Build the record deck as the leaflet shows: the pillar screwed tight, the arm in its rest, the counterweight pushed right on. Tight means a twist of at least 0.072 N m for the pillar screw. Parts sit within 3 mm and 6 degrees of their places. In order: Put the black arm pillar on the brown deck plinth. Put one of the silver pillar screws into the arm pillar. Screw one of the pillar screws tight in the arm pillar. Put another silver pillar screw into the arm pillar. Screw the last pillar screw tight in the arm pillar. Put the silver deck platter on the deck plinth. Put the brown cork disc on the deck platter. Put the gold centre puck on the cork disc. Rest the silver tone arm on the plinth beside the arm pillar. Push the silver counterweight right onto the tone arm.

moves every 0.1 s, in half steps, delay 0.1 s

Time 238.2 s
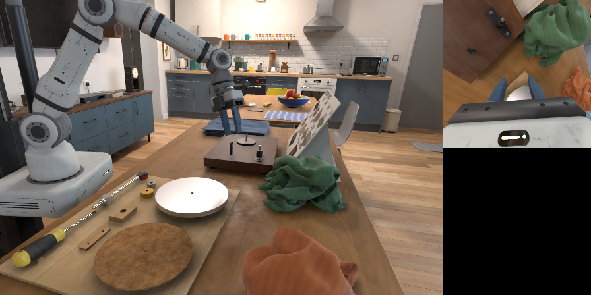C520 R511569457523592468555461426047e413476463

R450498475469514485500
R447500474468514483507
R447502474468514483500
R444502474468514483506
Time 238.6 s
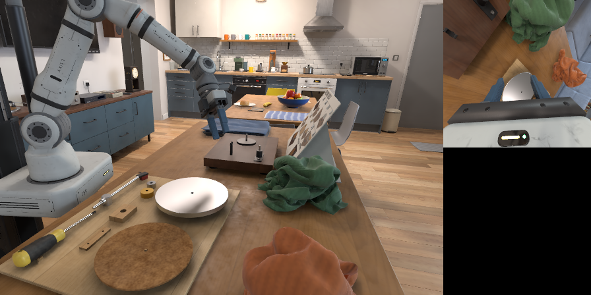C520 R502569452528582450544442431060e407473465

R447504474468514483500
R447506474468514483506
R451506476469514485500
R452508478469514485506
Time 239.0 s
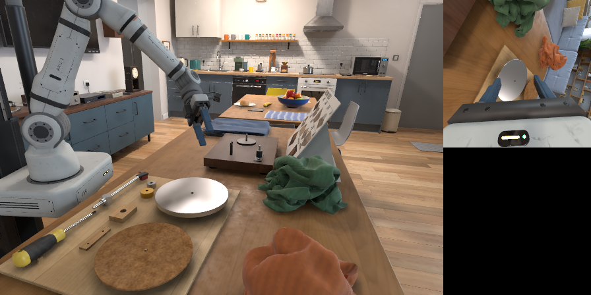C520 R491569447532564430529423443072e404472467

R456510480468512483500
R461512484467512485500
R465518486467508485500
R468530486466504487500
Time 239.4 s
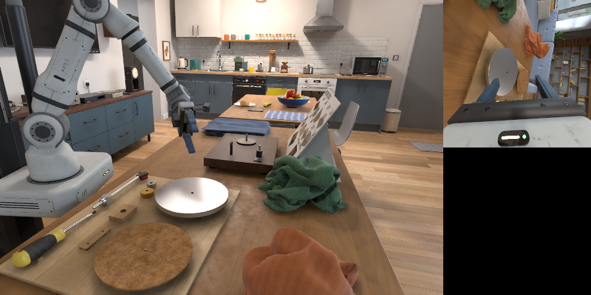C520 R482571443531543415515410460078e408474471

R473544487465500489500
R479554491465500489500
R485562493473500490500
R492558496481500494500
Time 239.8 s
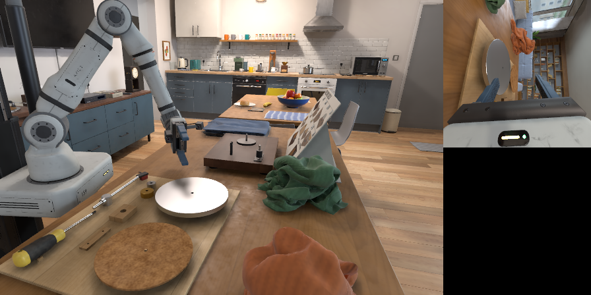C520 R476579440533517407506402484078e422484480

R498548497
R500536500
R500518500
hold
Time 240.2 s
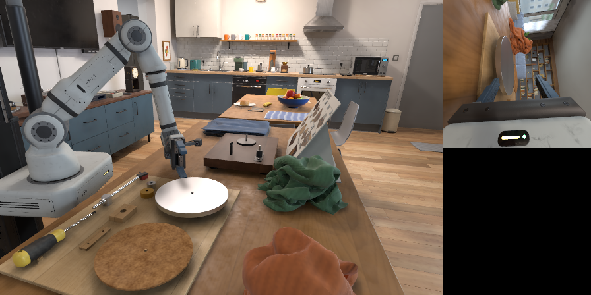C520 R475590440533508406503400492078e432495485

R500500500
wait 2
R499502498
R499504496
R500506493
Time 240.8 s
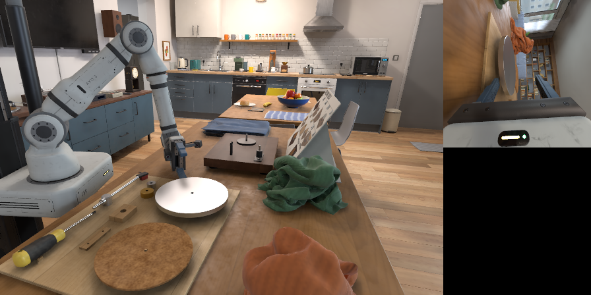C520 R475591439533509406503400492078e433496485

R500506490
R502504489
R502504489500502500500
R502502489
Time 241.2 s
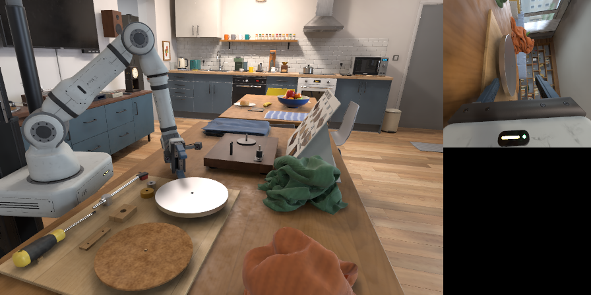C520 R475592438533509406503400492078e434497484

R502502489
R502500489
R502502489
R503502488
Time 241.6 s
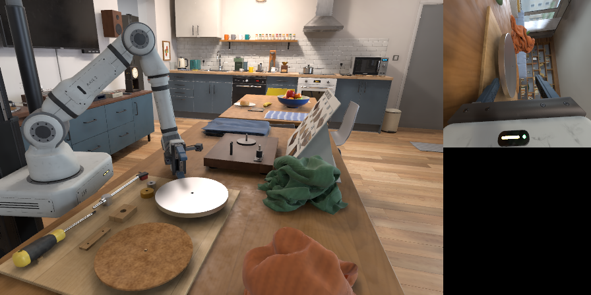C520 R476592435532509406503400492078e435497483

R503500488
R505500489
R505500489
R505500489
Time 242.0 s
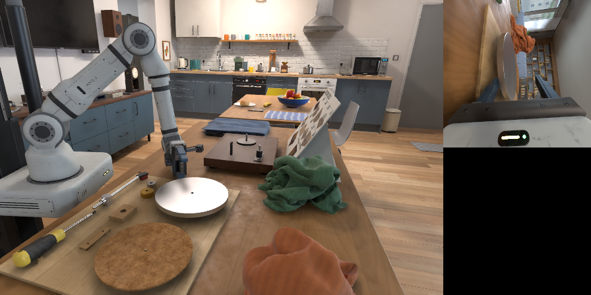C520 R477593433532509406503400492078e436497481

R503500488
R503500488
R503500488
R505500489
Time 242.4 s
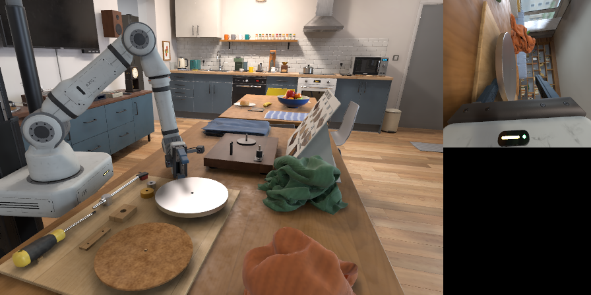C520 R478593430532509406503400492078e437497479

R505500489
R505500489
R505500489
R504500492
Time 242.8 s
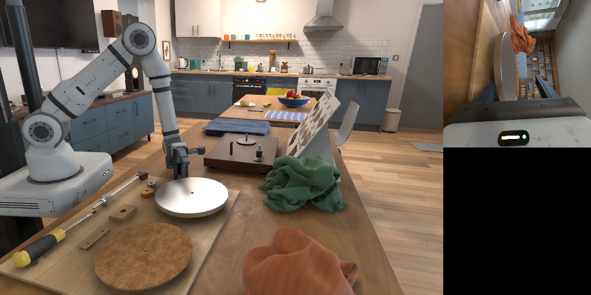C520 R478593428532509406503400492078e437497477

hold
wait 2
R500496500
R500492500
R500492500
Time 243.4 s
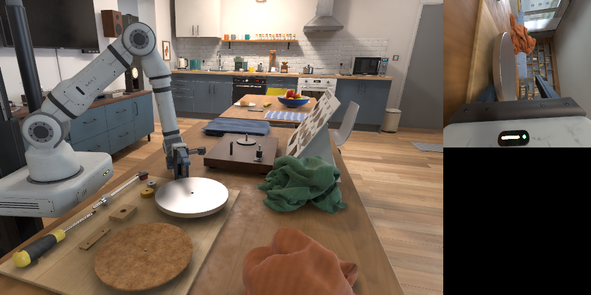C520 R479592427532509406503400492078e437497476

R500492500
R499490498
R499486498
R499486498
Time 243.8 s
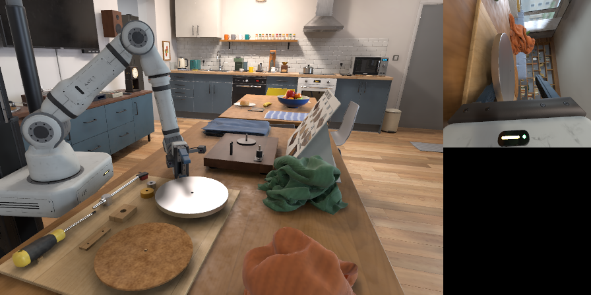C520 R479591427532509406503400492079e436496476

R500486497502500499500
R500488497506500501500
R502488496507500503500
R502490496508500504500
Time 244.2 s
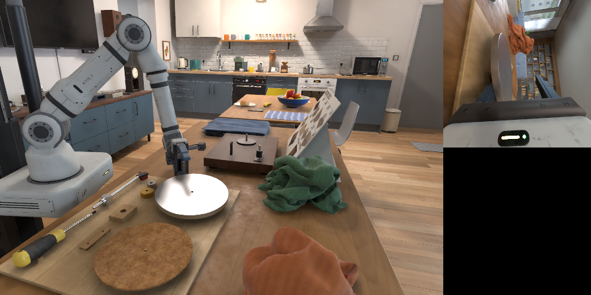C520 R479589427532510406503401490079e434493475

R502490496510500503500
R499492496507500503500
R500494497506500501483
R500500500
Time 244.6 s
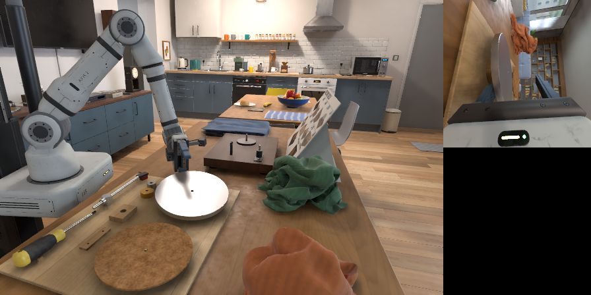C520 R479587426532516407505401484079e430490473

R500504500501498502475
R498506501
R498508501500500500482
R500508503
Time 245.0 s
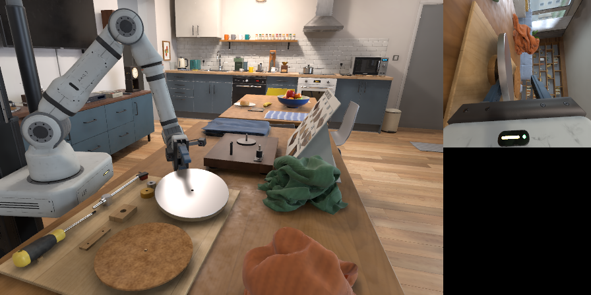C520 R479588426533518407506402483055e430489473

R500508503500500500492
R500506503
R498506501499500498491
R500506503
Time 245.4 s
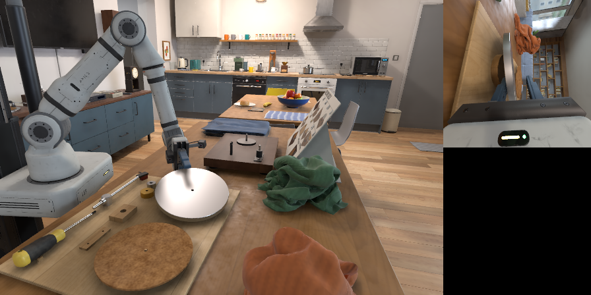C520 R479590426532519407506402482039e432491473

R500508503498500501491
R498508501
R497508502500500500494
R498508501
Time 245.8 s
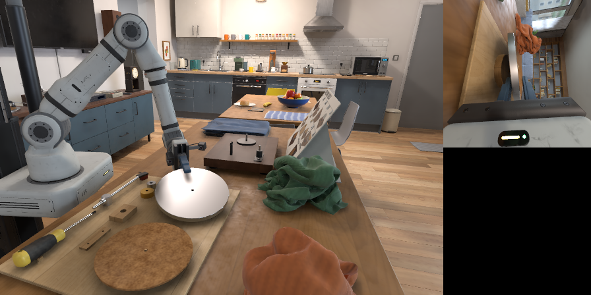C520 R479592427532518407506402483022e433492474

R498506501500500500496
R498506501
R498504501500500500494
R498504501
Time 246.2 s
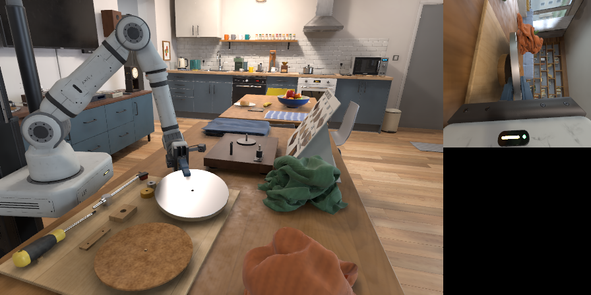C520 R479594427533519407506402482014e434494475

R498502501497500500500
hold
hold
hold
